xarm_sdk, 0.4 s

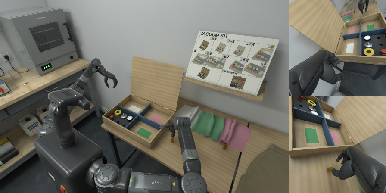R 536 -262 89, 0 0 -100, 71 71 0, 16, tips 15 26 125, 15 69 125, 7 44 74, -10 40 66, -21 39 60. L 636 366 177, -15 -9 -98, -57 82 1, 31, tips 15 -23 124, 21 -70 125, 4 -70 125, -12 -70 121, -27 -72 109. Base. Camera -85 -551 903, 63 49 -60, 58 -81 -6
right.set_servo_cartesian([535.8, -261.7, 88.8, 179.9, -0.1, 135.1])
right.set_gripper_position(138)
right.move_thumb(15.1, 25.5, 124.6)
right.move_index(15.3, 68.5, 125.2)
right.move_middle(6.6, 43.7, 74.0)
right.move_ring(-9.7, 39.7, 65.7)
right.move_little(-21.4, 38.7, 60.0)
left.set_servo_cartesian([635.8, 365.7, 177.1, 179.5, -10.2, -144.9])
left.set_gripper_position(278)
left.move_thumb(15.2, -23.4, 124.0)
left.move_index(21.0, -70.0, 125.3)
left.move_middle(3.9, -69.7, 125.5)
left.move_ring(-12.4, -70.4, 121.2)
left.move_little(-27.1, -72.1, 109.5)
base.move(0.0, 0.0, 0.0)

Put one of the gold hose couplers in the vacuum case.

right.set_servo_cartesian([537.8, -275.6, 74.3, 179.9, -0.1, 134.6])
right.set_gripper_position(139)
right.move_thumb(15.3, 25.5, 124.6)
right.move_index(15.2, 69.0, 125.4)
right.move_middle(6.6, 42.8, 73.3)
right.move_little(-21.3, 38.7, 60.1)
left.set_servo_cartesian([636.0, 365.6, 177.2, 179.5, -10.2, -144.9])
left.set_gripper_position(279)
left.move_thumb(15.2, -22.8, 124.2)
left.move_index(21.0, -70.1, 125.5)
left.move_ring(-12.3, -70.8, 121.7)
left.move_little(-27.2, -72.2, 109.5)
